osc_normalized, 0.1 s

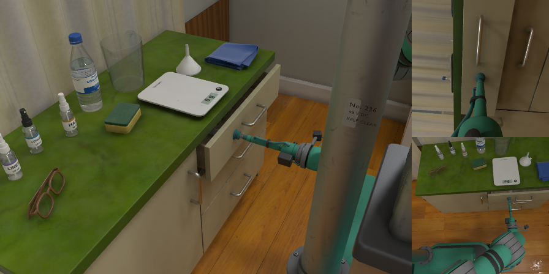R 420 543 40, 0 100 0, 25 0 -97, 40. Camera -424 122 757, 68 41 -61, 49 -87 -4

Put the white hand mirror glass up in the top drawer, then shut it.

[-0.001, 0.017, 0.000, 0.000, 0.000, 0.000, -1.00]
